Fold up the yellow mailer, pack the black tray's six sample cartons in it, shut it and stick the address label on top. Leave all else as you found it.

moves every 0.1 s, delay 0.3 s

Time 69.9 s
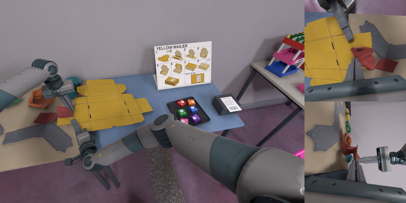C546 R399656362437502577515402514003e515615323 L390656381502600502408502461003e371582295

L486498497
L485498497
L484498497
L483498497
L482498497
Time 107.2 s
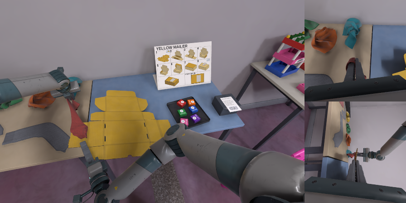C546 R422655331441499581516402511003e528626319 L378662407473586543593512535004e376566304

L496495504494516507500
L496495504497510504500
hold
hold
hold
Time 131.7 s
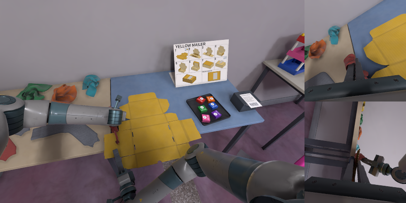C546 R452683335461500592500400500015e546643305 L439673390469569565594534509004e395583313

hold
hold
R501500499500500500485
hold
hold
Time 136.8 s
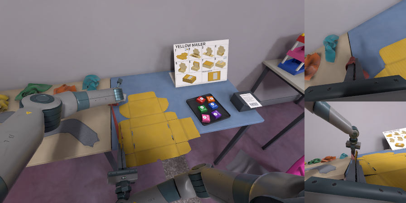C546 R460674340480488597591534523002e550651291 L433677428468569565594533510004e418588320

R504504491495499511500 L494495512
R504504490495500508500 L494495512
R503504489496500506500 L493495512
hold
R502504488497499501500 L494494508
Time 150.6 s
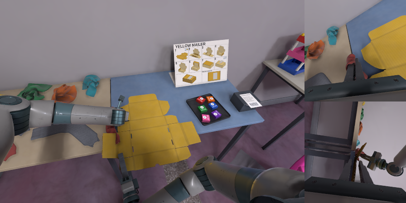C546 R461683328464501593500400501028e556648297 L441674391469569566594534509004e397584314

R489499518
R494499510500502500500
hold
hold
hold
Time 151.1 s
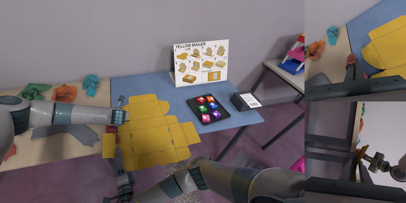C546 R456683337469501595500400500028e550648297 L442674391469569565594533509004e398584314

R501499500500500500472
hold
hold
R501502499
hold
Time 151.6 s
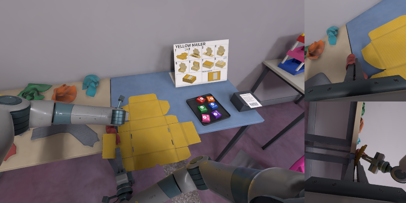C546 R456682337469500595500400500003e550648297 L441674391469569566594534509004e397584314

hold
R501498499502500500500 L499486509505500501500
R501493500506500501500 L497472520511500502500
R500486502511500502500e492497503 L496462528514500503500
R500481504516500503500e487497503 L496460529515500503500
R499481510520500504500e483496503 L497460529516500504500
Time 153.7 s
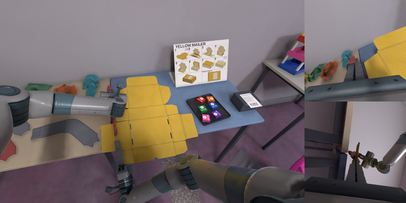C546 R455674344471464588508407464003e540646297 L438646411465537586591535522004e399577317

R500504501
R501505501
R501505501
R501505501
R500506502
R500506502
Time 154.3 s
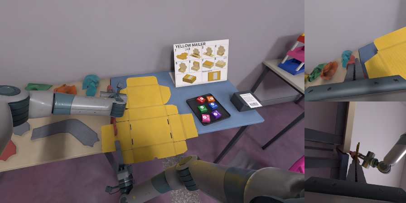C546 R455675344471463588508407464003e539647296 L438646411465537586591535522004e399577317

R500505502
R501503501
hold
hold
R500499500
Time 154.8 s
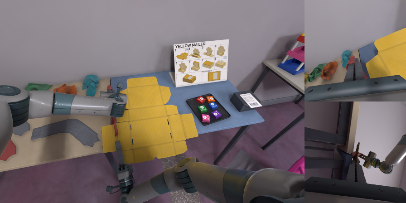C546 R455678346471463588508407464003e538647295 L438646412465537586591535522004e399577317

R501500500
hold
hold
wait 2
L499497508
R501501499 L497495517
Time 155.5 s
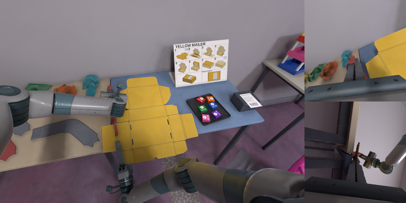C546 R455678346471463588508407464003e538647295 L438646412465537586591535522004e399577317

L496492524
R501502500 L496491526
R501503500 L497490526
R501504500 L496490525
R501505500 L496490522
R501506500 L496491518
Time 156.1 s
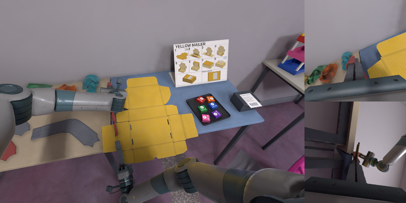C546 R455678346471463588508407464003e538647295 L437644419464537586591535523004e401576318

R501507500499500499500 L496491516
R501508501 L496490517
R501509501 L495489518
L495489517
R501510500 L494491514
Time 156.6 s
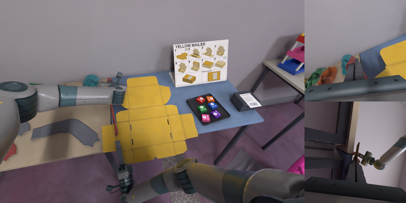C546 R454678346471462588508408462003e536647295 L436642428464537586591534523004e405575320

L495492511
hold
hold
L495492512
L494491516
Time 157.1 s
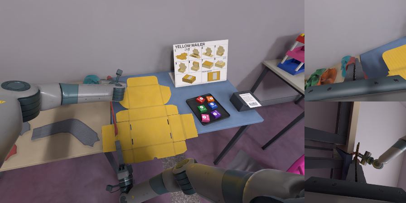C546 R454678347472461588508408462003e535647295 L435641431464537586591534524004e406575321

R501511500 L494490518
L494489518
R501512500 L493488519
L492488520
R501513499 L491488521
R501514499 L491487523
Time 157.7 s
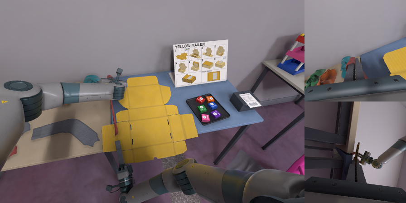C546 R454678347472461588508408461003e535647295 L435640433464537586591534524004e407576322

L491486523
L491485524
L490485524
L490485525
L489484526
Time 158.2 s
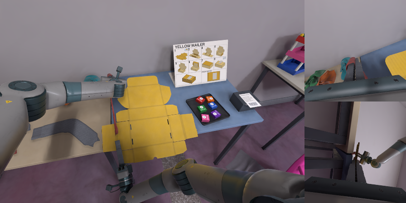C546 R454678347472460588508408461003e534647295 L434640437463537586591533525004e410576323

L488483526
R502516495 L488483524
hold
hold
hold
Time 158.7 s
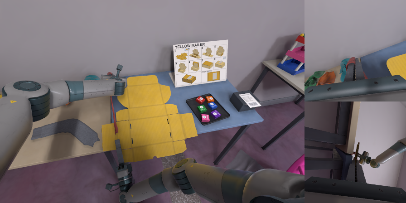C546 R454677348472461588508408461003e534647296 L434640440463536586591533525004e412577323

L483484518498501502500
L475484517498499501500
L466484515499497500500e492486501
R503518492 L460484513499495500500
L457484512499494499500
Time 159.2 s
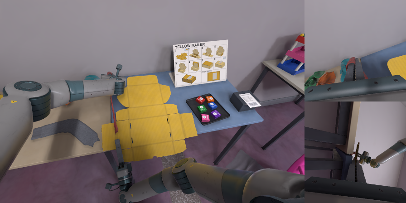C546 R453677349472461588508408462003e534647296 L432640441462536585591532527004e411577323

L455484511498494499500
L455485510498494499500
L454485509498495499500
L454485508498495499500
L454485507498495499500
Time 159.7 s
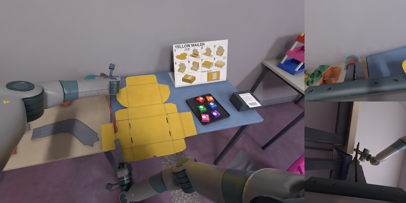C546 R453677349471461587508408462003e535647297 L421640438455537581589528536004e408576322

L457487506498495499500
L461487507499496499500
L468486510
L474486513498500501500
hold
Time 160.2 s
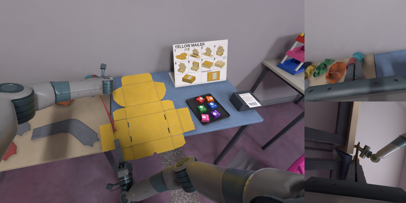C546 R453677348469461587508408461003e535647297 L409640433448539576585524547004e401576320

hold
L481485515
hold
hold
hold
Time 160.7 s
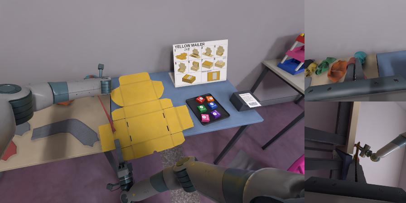C546 R453677348469461587508408461003e535647297 L407640433446539575584524548004e400577319

hold
L488491503
R505517494 L495497490
R504516495 L500504476498501501500e483495493
L503510467498500500500e484500493
R503515496 L504516458499497499500e484504491
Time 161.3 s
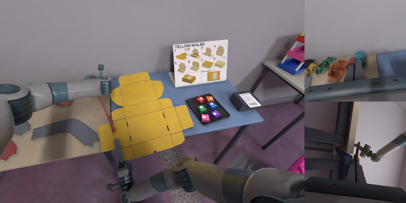C546 R453677348469461587508408461003e535647297 L407640431446539575584524548004e399576319

R503514497 L502520453499494498500
L492519453500490496500
L482516456500487495500
L473513461501485494500
L468511465501484494500
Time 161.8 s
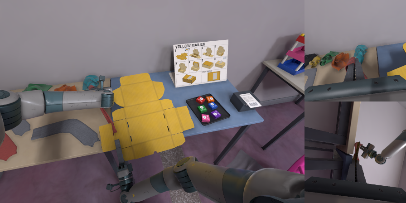C546 R454677348470462588508408462002e536647296 L410647413444540572583523551004e393578315

L466510468501484494500
L465508472501484494500
R503514497 L467505481501487495500
L470501492500491497500
L473496504
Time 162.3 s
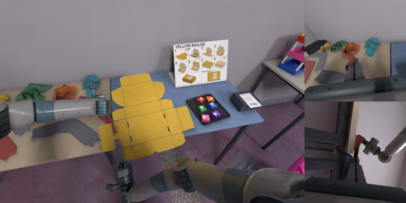C546 R454677348470462588508408463002e536647296 L397652395432545558570514570004e384583308

L476492512
L479490516e495488500
L482489518500502501500
L486490518500503501500
L488490517500503501500
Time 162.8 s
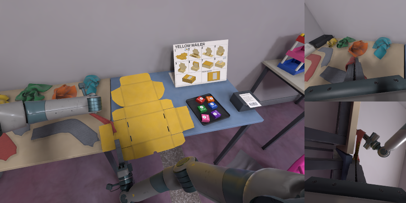C546 R453677348470462587508408462002e536647296 L386651396429547552564512576004e381582306

L490492513
L490494509
hold
hold
hold
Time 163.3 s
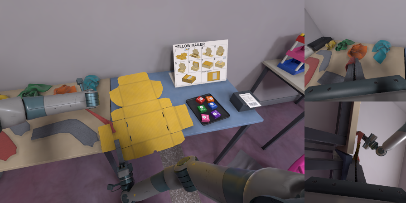C546 R453677348467461586508408462003e537647297 L384649401430546554565512575004e381581307

hold
L497498500499502501500
L506501495
L520506487499503501500
R505513498 L532511481499503501500
R505508496 L538516480497504500500
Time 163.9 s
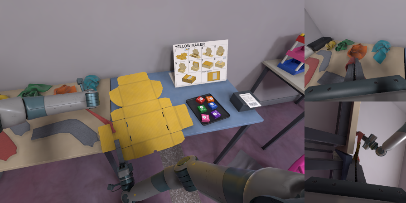C546 R453677348467461586508408462003e537647297 L385649400430546554565512575004e382581307

R505502493 L538520482493505500500
R506499488495502500500 L535526487487506499500
R508497481492502499500 L533530491482507498500
R510494476487503497500 L532532493479508497500
R510496474483504497500 L529532494478508496500e519501510
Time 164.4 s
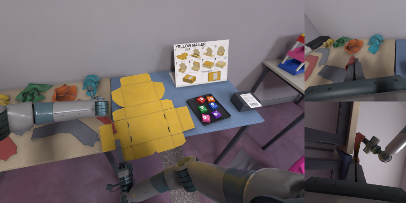C546 R455678345471465589507406465003e539647295 L401657392433550555570518569003e387585307

R508505478482503496500 L524527495482507497500
R505513485484502497500e511503498 L516519496487505498500
R502517492487500497500e507502499 L509510497
R501516496489500498525e504501500
R501511498493500499500 L501500499
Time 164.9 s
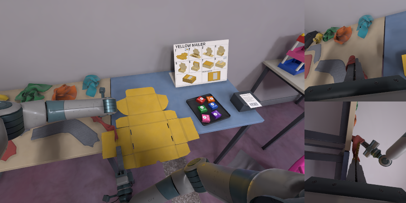C546 R458679336473490596501401490003e548649295 L412670390441567545577533554003e394586311

hold
hold
hold
hold
hold
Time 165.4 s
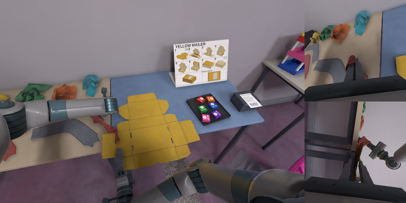C546 R458683335473500596499400500028e550649295 L413671389441568544578533553003e394586311

R496498499499500503500
R492496499498501506500
R488495499497501509500
R486495498497501510500
R484495498498501510500
R483494498498500511500
R483494498498500511500
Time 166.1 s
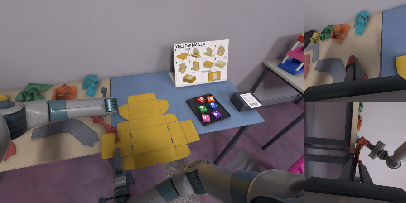C546 R455682335474501597509400503028e546649293 L413671389441568544578533553003e394586311

R484494498498500510500
R489496499499500507500
hold
hold
hold
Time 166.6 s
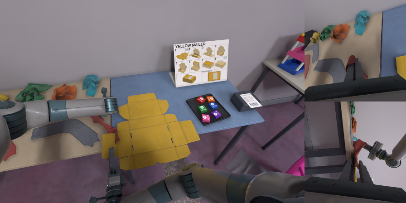C546 R447680335475500597523403506028e540650290 L413671389441568544578533553003e394586311

R501499499500500500472
hold
hold
hold
hold
hold
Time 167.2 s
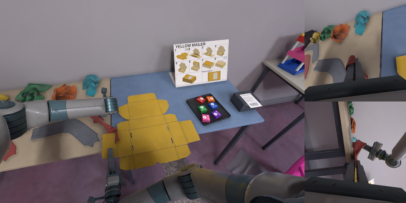C546 R447680335475499597525403506002e540650290 L413671389441568544578533553003e394586311

hold
R502497499497500511500e502500502
R503495500495500521500
R505493500493500528500
R506493500493500530500
R506493500493500531500
R507494500493500531500e507502497
